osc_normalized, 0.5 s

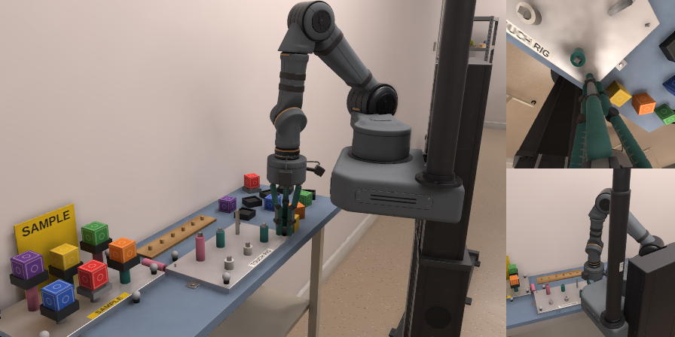R 287 25 31, 1 1 -100, 94 -34 0, 16. Base. Camera 46 1133 543, 27 -92 -29, -96 -28 0

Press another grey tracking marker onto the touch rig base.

[0.001, 0.002, 0.031, 0.000, 0.000, 0.000, 0.58, 0.000, 0.000, 0.000]
